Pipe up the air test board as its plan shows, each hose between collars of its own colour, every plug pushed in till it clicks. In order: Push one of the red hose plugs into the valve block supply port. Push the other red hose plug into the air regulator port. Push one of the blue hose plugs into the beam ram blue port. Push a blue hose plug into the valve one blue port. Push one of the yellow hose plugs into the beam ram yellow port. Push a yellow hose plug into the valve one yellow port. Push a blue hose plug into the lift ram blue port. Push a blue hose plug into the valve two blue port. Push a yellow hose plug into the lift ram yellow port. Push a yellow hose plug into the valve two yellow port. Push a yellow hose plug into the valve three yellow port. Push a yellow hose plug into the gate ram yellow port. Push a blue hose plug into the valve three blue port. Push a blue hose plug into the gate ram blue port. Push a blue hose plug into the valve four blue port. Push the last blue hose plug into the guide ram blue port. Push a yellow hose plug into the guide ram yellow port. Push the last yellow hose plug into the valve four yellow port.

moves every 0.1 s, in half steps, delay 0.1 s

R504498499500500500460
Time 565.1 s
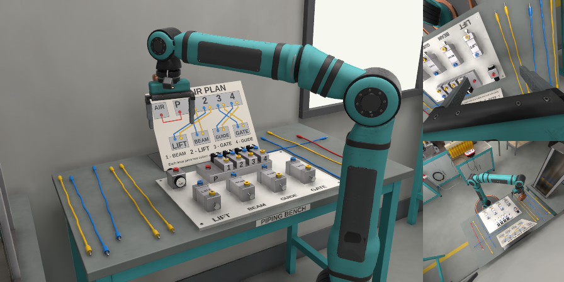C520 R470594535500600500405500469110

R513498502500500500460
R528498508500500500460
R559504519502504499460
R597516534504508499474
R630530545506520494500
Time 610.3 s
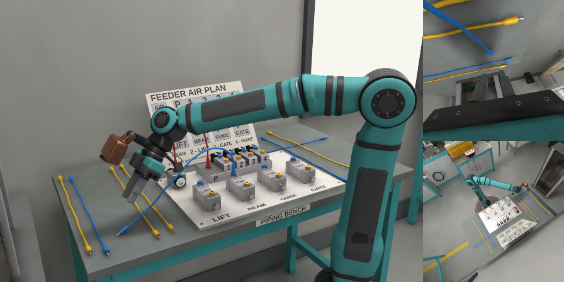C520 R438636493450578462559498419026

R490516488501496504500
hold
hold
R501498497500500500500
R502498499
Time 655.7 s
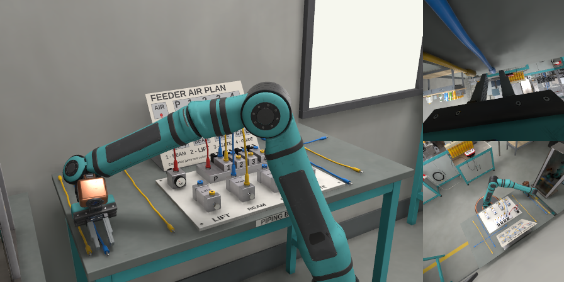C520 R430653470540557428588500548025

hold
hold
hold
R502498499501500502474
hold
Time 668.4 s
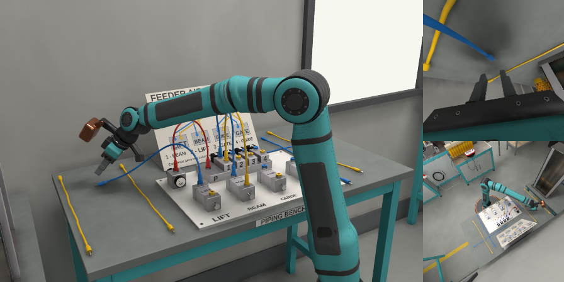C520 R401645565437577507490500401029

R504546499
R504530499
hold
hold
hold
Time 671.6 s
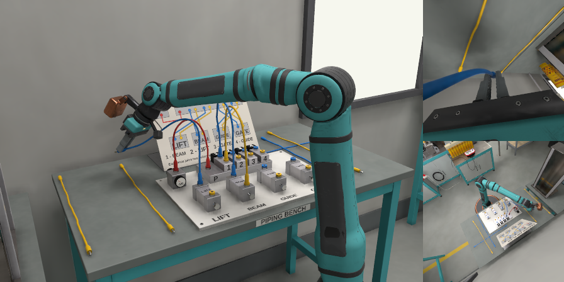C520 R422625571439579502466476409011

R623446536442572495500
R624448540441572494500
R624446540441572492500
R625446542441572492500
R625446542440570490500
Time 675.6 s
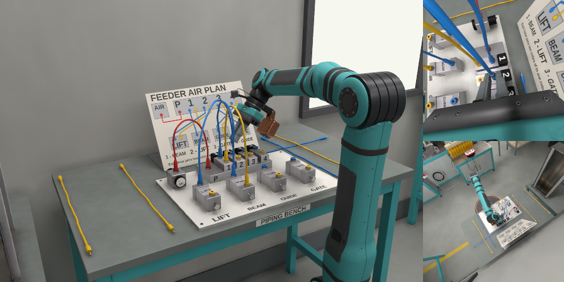C520 R516629588448581473452499588011

R499524498
R501520497
R499522498499500498500
R499524498501500497500
R499528498
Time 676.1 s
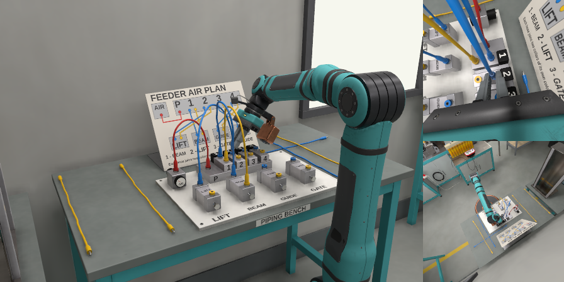C520 R516633588448581473452499588011

R499532498503500495500
R499526498
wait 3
R499508498501500497500
R499502498500500500514
hold
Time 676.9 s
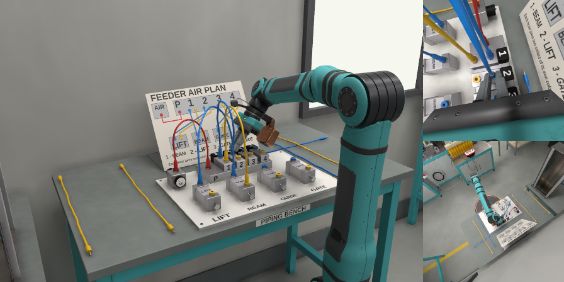C520 R515635588449582473452499588011

R499500498
hold
hold
hold
R501498497
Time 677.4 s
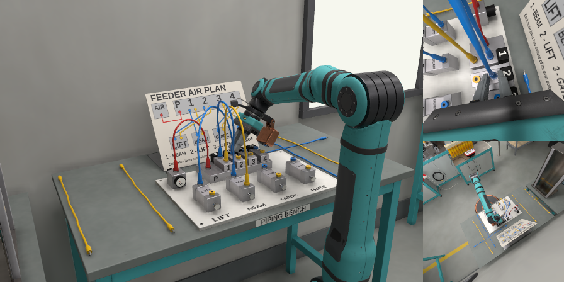C520 R515635588448581473452499588026

hold
R504496499
R509482503
R517458507
R525412511
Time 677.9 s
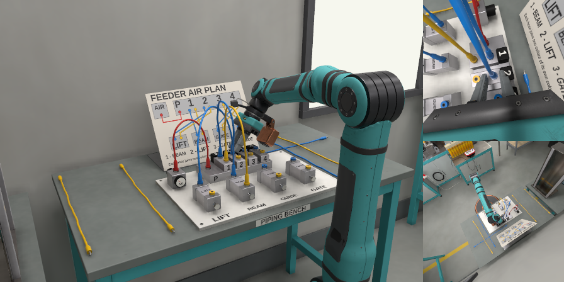C520 R516635588449582473452499588025

R527368512
R522330510
R512308505503498501500
R501298502508490504500
R488298495515478508500
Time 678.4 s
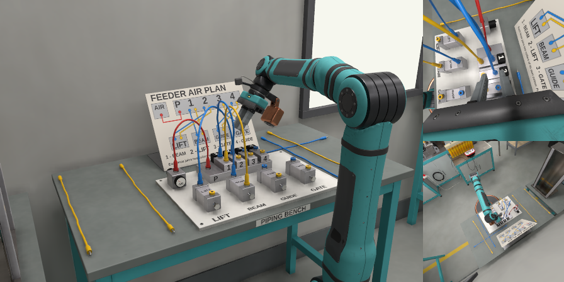C520 R520613591449582474452498588025

R466322479528462516500
R443354459541446523500
R426398440551434528500
R419436425560428531500
R420464419563424532500
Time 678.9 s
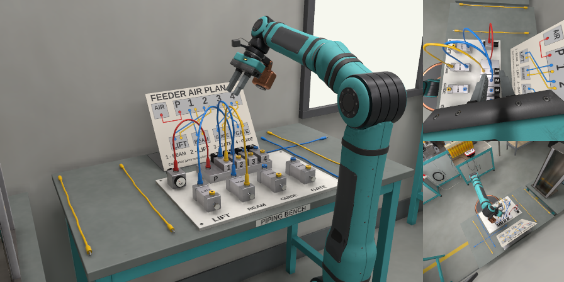C520 R512580586447582477431475568025

R421480418563420532500
R424492419560416531500
R426498419557414528500
R426504419555412527500
R427508416550410526500
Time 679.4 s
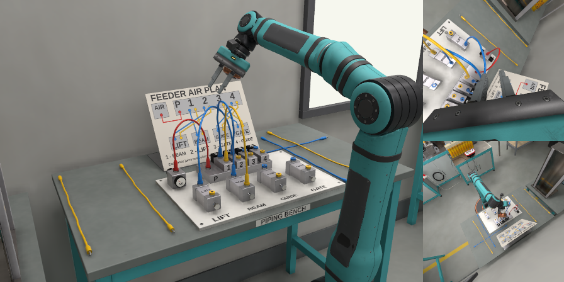C520 R499577573443580480418446517025

R424512413546406525500
R423518409541404523500
R419522404536402522500
R418526400533400523500
R417530398527398525500
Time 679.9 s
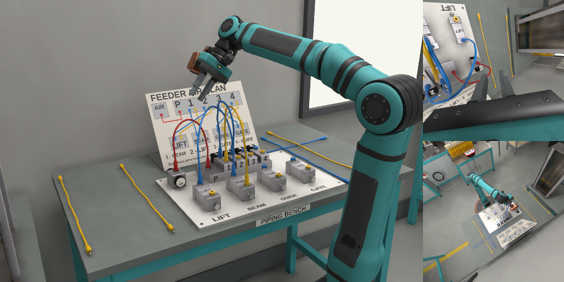C520 R483580555447579468439439449025

R419534398525398526500
R419538398521398527500
R420542395517398528500
R420546395514398531500
R422550395512398532500
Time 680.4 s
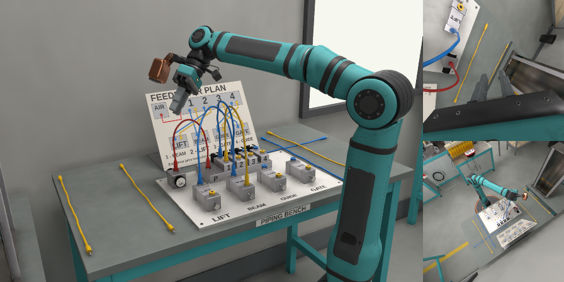C520 R469586539460578453488444418025

R423554396509398535500
R425556396505398534500
R425560398501398535500
R429562397496398535500
R430564398491398532500
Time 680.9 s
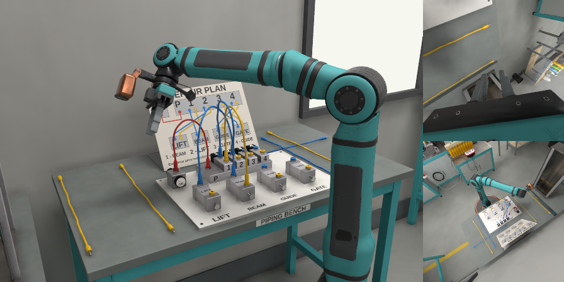C520 R453597519483576437558456431025

R433566402486398530500
R434566404480398529500
R436568403476398529500
R435572401469400529500
R434578397466404532500
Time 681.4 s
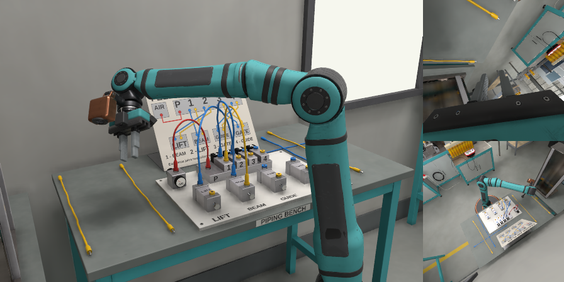C520 R442608503510570429592466480025

R427588389461410536500
R423600382460418538500
R419610379465436534500
R423614382473454527500
R441598406
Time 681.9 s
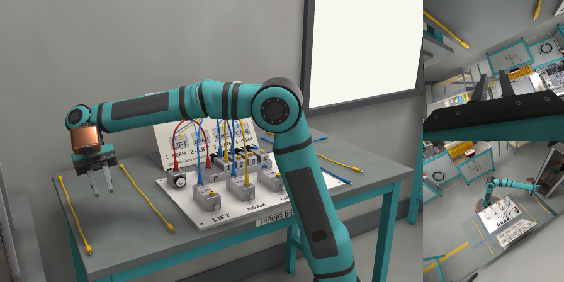C520 R426627481539559429590492543025

R460576435490488509500
R480546464
hold
hold
hold
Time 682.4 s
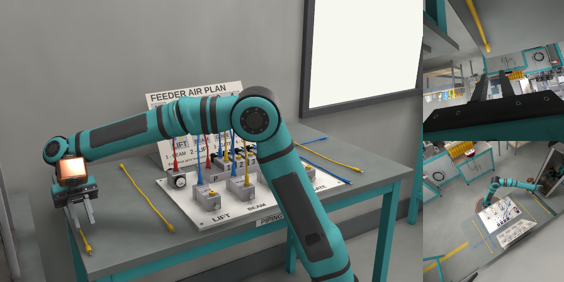C520 R419639470541557429587500550025

hold
hold
R502510499
R502524499500502500500
R502548499500504500500
R502566499
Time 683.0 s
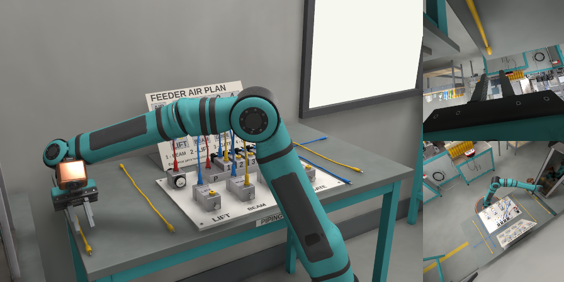C520 R419643470541557428587500549025

R502570499500504500500
R502564499
R502546499
R502530499
R502516499
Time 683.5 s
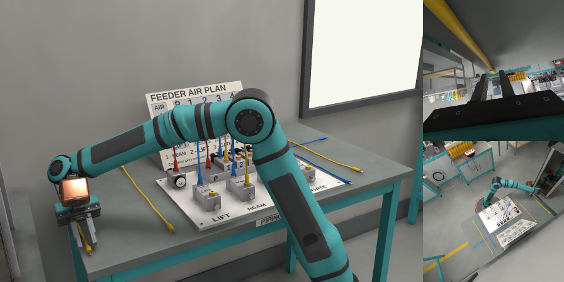C520 R419653470539557428588500548025

hold
hold
hold
R502498499501500502474
hold
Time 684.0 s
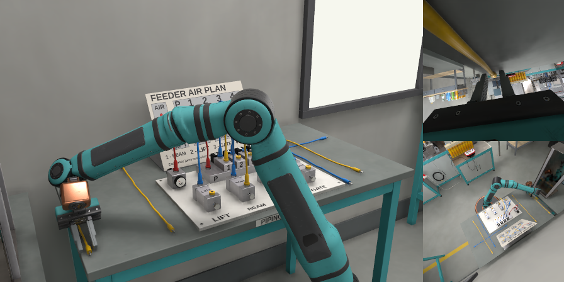C520 R419655470539557428588500548025

hold
hold
R503490497
R503478497
R503456497
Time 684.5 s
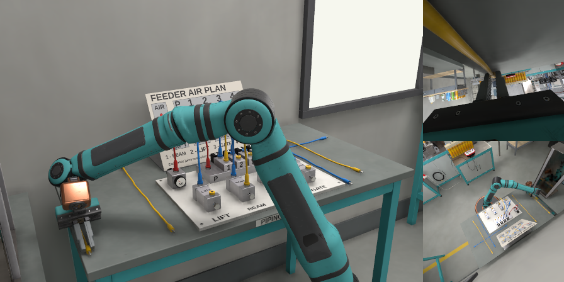C520 R419655470539557428588500548011

R502432499
R502416499
R502414499500500500500
R504430499
R502454499
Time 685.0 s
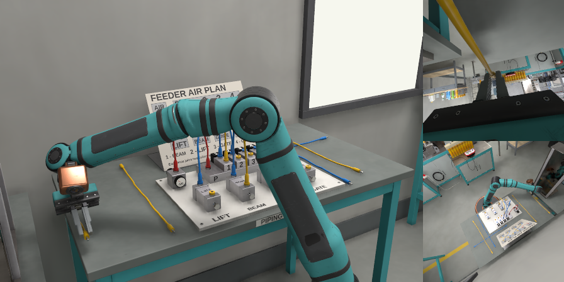C520 R419643470539557428588500548011

hold
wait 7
R504496499
hold
hold
R507482502
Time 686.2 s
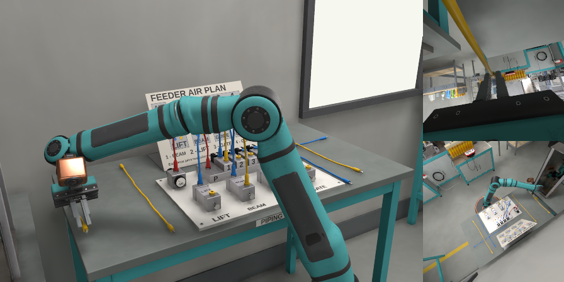C520 R419639470539557428588500548011

R513466508505500503500
R534444527516500510500
R556436549529500520500
R577460572543502530500
R592494586556504537500
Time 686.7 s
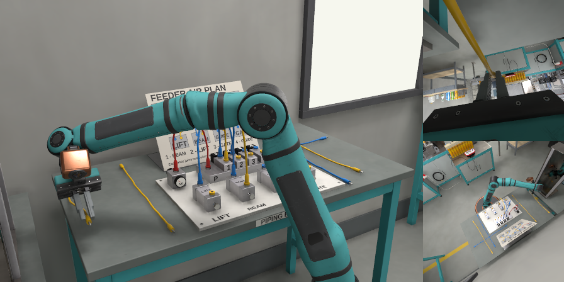C520 R422633473537562431588501548011

R609516591565504540500
R626516592572502542500
R637498589577496545500
R644480584578490547500
R644466578578484547500
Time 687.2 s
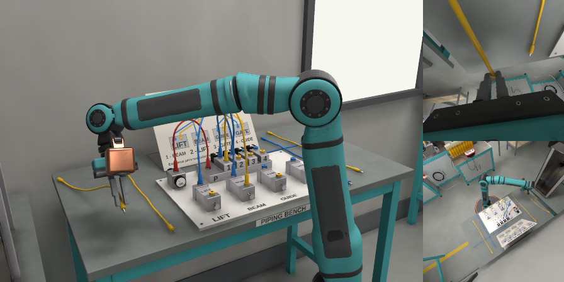C520 R442633489517590461588504547011

R643456574576480547500
R639450569577480549500
R636448566575482550500
R636446564573484552500
R635446562571484551500
